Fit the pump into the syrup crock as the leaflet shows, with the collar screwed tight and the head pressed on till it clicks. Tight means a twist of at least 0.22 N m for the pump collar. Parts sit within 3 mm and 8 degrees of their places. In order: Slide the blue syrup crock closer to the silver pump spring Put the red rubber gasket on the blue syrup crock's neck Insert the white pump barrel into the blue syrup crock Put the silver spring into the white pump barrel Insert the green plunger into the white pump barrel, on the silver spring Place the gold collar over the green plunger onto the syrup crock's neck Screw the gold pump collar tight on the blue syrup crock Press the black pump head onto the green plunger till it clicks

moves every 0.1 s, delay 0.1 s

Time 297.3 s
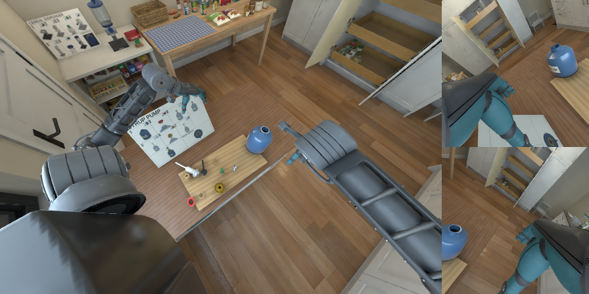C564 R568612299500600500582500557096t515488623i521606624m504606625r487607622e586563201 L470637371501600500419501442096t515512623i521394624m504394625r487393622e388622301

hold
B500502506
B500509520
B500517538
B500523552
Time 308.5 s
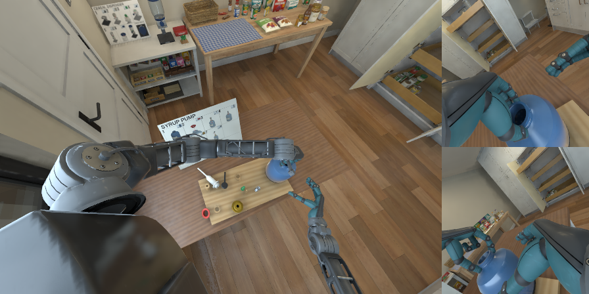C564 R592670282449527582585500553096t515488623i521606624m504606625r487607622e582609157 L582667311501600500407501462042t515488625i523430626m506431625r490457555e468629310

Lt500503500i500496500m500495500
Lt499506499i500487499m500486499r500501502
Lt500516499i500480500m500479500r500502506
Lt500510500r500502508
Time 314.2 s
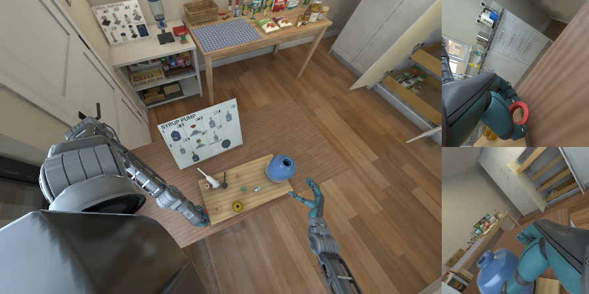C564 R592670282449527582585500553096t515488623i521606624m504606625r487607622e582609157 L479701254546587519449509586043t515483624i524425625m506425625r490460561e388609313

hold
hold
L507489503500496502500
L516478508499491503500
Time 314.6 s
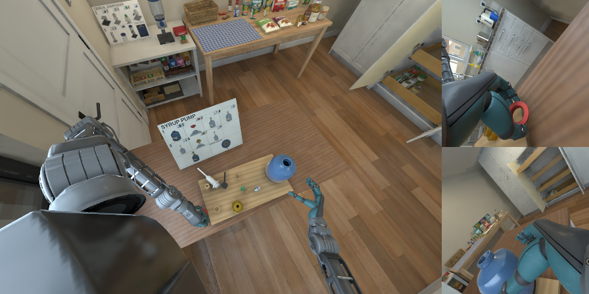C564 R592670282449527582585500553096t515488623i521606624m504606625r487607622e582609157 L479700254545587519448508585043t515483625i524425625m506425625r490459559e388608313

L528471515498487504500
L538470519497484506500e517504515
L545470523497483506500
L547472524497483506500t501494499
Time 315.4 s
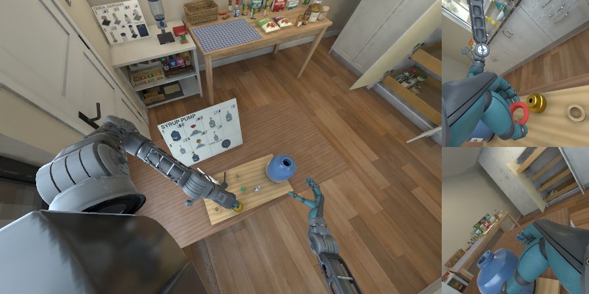C564 R592670282449527582585500553096t515488623i521606624m504606625r487607622e582609157 L512677272521595525415505553043t516483624i524425625m506425625r490459559e404615320

L550478527495482504500
L550478527495483504500
L550478527495483503500
L550480528494482503500
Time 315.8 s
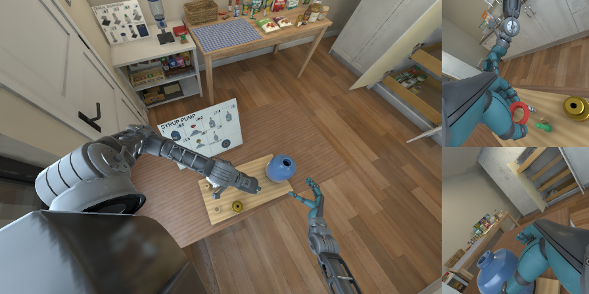C564 R592670282449527582585500553096t515488623i521606624m504606625r487607622e582609157 L533667284509598520404503529043t516483624i524425625m506425625r490459559e420625319

L550481528494482502500
L551481528494482502500
L550483528494482501500
L551485529493481501500e550499494
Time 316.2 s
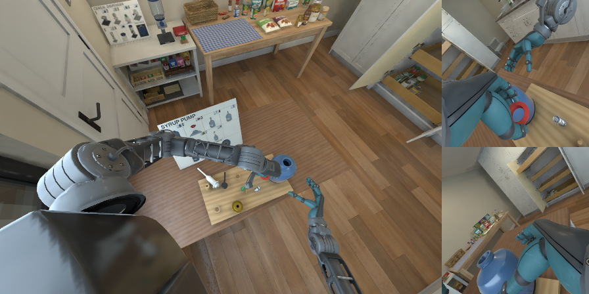C564 R592670282449527582585500553096t515488623i521606624m504606625r487607622e582609157 L554659295500599512400500502043t516483624i524425625m506425625r490459559e441631316

L551487529493480500500e549495493
L550490529493480500500
L543500525493482499500
L533509519494484499500
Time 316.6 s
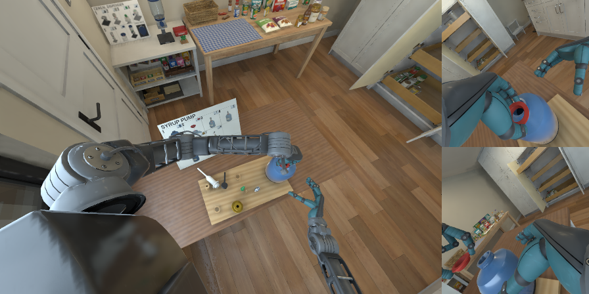C564 R592670282449527582585500553096t515488623i521606624m504606625r487607622e582609157 L575654307498600500404498474043t516483624i524425625m506425625r490459559e463629313

L518513511497490499500
L506510504500496499500
L499507501
hold
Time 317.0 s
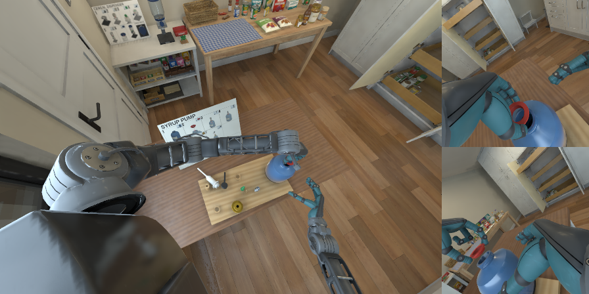C564 R592670282449527582585500553096t515488623i521606624m504606625r487607622e582609157 L582658311499600495407497462043t516483624i524425625m506425625r490459559e470628309

hold
hold
L498505499497500498500
L497509499494500496500
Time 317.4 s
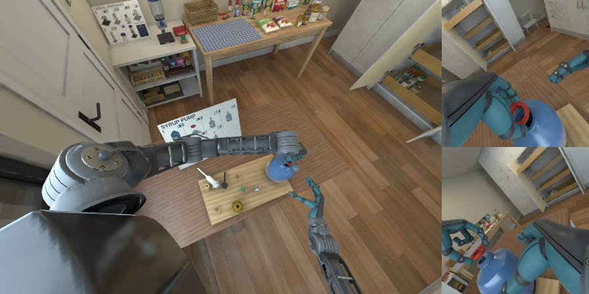C564 R592670282449527582585500553096t515488623i521606624m504606625r487607622e582609157 L582659311499600495407497462043t516483624i524425625m506425625r490459559e470629309

L497510500
L499508500498500499500
L501507500
L500506500
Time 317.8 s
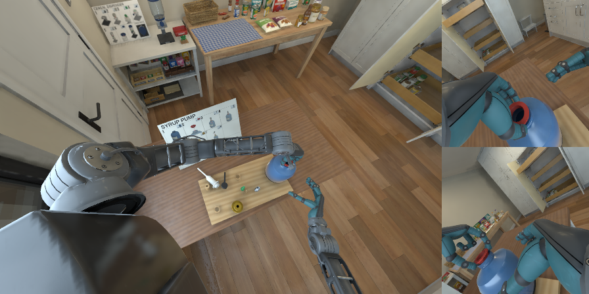C564 R592670282449527582585500553096t515488623i521606624m504606625r487607622e582609157 L581663311503599489407498462043t516483624i524425625m506425625r490459559e467631308

L500504500
hold
hold
L499501500t500495500m500501500
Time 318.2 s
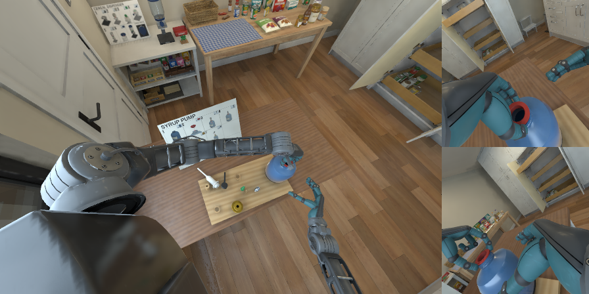C564 R592670282449527582585500553096t515488623i521606624m504606625r487607622e582609157 L581664311503599489407498462043t516483624i524425625m506425625r490459559e467631308

L499500500t500499500i500501500
L499499500t500501500i500499500m500499500
L500496500t500503500i500497500m500497500
L500489500t500505500i500495500m500495500
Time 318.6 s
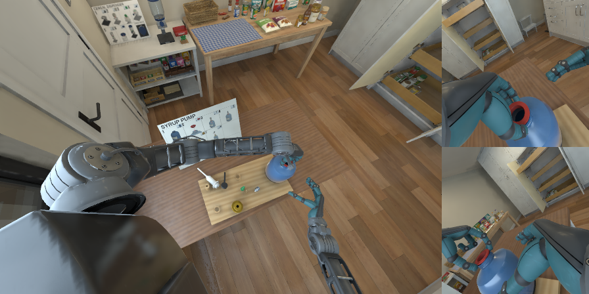C564 R592670282449527582585500553096t515488623i521606624m504606625r487607622e582609157 L581663311502599489407498462045t516484624i524424626m506424625r490459559e467631308

L500483500t500512500i500487500m500487500r500501503
L500487500t499509500i500489500m500489500r500501505
L500495500m500493500r500501505
hold
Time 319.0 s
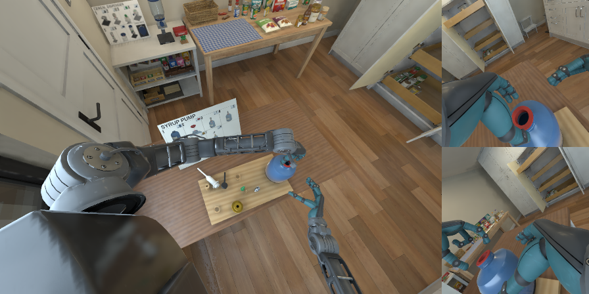C564 R592670282449527582585500553096t515488623i521606624m504606625r487607622e582609157 L581658311503599489407498462067t516494624i524412626m506412625r490460563e467630309

Lr500500502
L498499500
L489492497502498501500
L475488494505495502500
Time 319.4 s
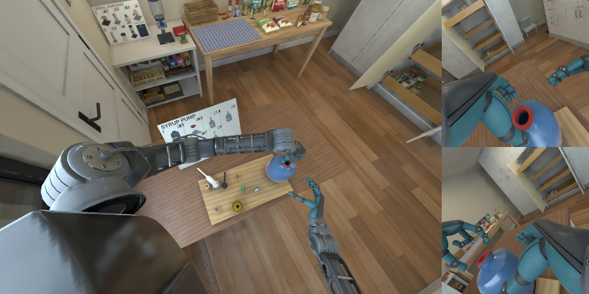C564 R592670282449527582585500553096t515488623i521606624m504606625r487607622e582609157 L580658310502599490408498462068t515495624i524411626m506412625r490460566e467630309

L458493490507493503500
L445503487507492503500
L439511485507492504500
L439515485507492505500e453507500
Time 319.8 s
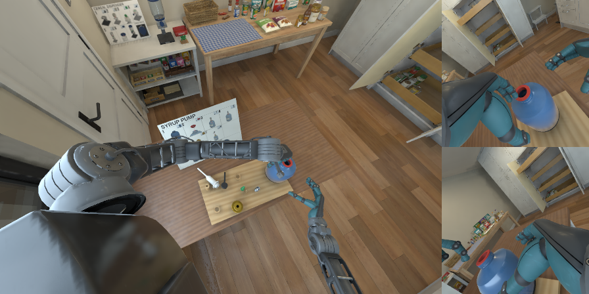C564 R592670282449528581585500553096t515488623i521606624m504606625r487607622e582609157 L561656306500600499412499452068t515495624i524411626m506412625r490460566e455633310

L440518486507492505500
L440520487507491505500
L439522486507491505500
L440522486507492505500
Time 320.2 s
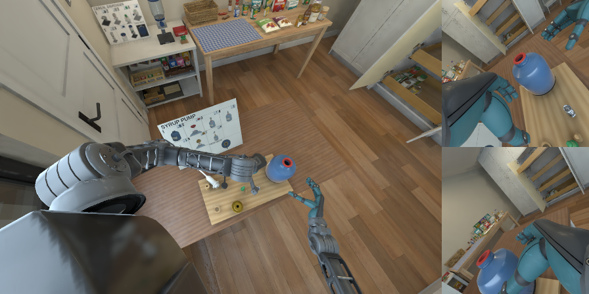C564 R592670282449528581585500553096t515488623i521606624m504606625r487607622e582609157 L535664301493599509419500441068t515495624i524411626m506412625r490460566e435636308

L441524486507492506500e458494495
L443526487506492506500e462492495
L447526488506492505500e465492493
L451526489506493505500e470493492
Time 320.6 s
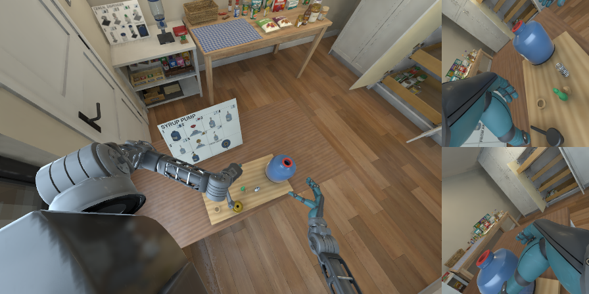C564 R592670282449528581585500553096t515488623i521606624m504606625r487607622e582609157 L510675295484597517427500432068t515495624i524411626m506412625r490460566e416633306

L462525491505494505500e480495492
L474522494503495504500
L488513497502497502500
hold
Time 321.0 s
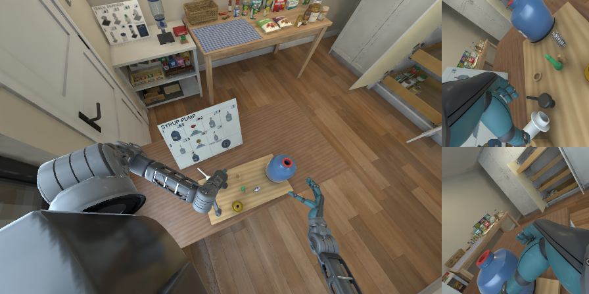C564 R592670282449528582585500553096t515488623i521606624m504606625r487607622e582609157 L495684292477595522433500426068t515495624i524411626m506412625r490460566e406631302

L500500500
hold
hold
Lt500502500i499497500m499505499
Lt500507500i496492500m498522491
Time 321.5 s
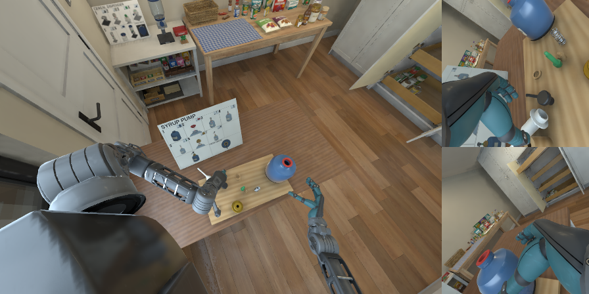C564 R592670282449527582585500553096t515488623i521606624m504606625r487607622e582609157 L495685292476595522433501426068t515495624i524411626m506412625r490460566e406631302

Lt500513500i494489500m499541469
Lt500515499i494489499m501537456
Li495491498m502520462
Lm501505480
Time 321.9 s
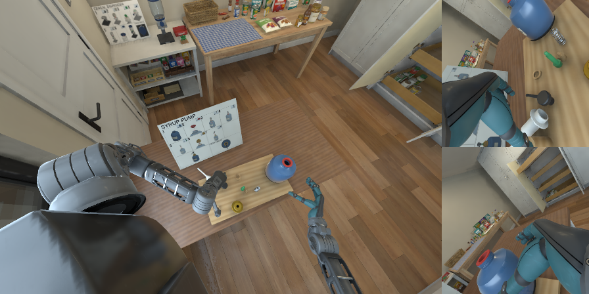C564 R592670282449527582585500553096t515488623i521606624m504606625r487607622e582609157 L495685292476595522433501426068t515509624i517398625m506455587r490460566e406631302

Lm500501493
hold
L500502500t500490502i500505502m500500499
L501510499t500483502i500512502
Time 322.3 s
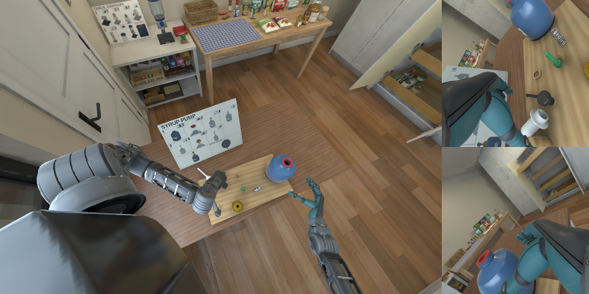C564 R592670282449527582585500553096t515488623i521606624m504606625r487607622e582609157 L495685292476595522433501426071t515512623i515394624m506457575r490460566e406631302

L502519497t500485501
L502523496t500490500i500512500
L502523497500500501500t500491499i500510499
L502521498t500488500i500510500
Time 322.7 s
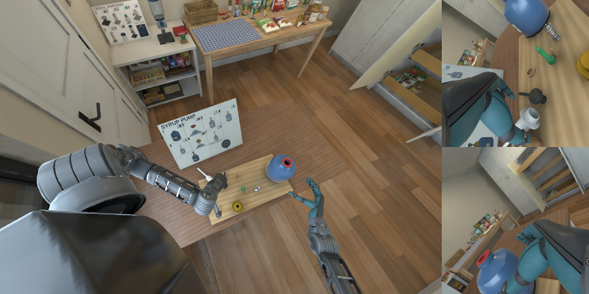C564 R592670282449527582585500553096t515488623i521606624m504606625r487607622e582609157 L495693291476595522433500426046t515494625i515410626m506457575r490460566e407633300

L503518498t500490500i500512500
L502514498t500496500i500505500m500500499
L501510499t500499500i500503500m500500499
L500506500t500498500i500504500
